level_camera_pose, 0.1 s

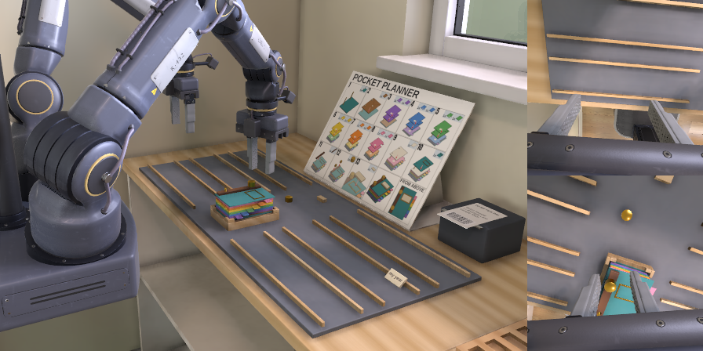R -2 439 1239, 0 100 0, 79 0 -61, 36. L -199 392 1416, 0 100 -1, 48 0 -88, 85. Base. Camera 552, 0 35 94, 100 -1 0
R500610560500600500579500439036 L450598604500600499548500412085 B500500500

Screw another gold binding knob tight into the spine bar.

R506610564499600500568500427036
